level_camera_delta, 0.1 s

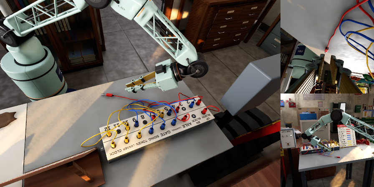R -23 604 512, -84 54 5, -5 2 -100, 19. Base. Camera 700, 4 79 62, 100 -5 0

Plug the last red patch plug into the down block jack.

R467524501499508504500 B500500500
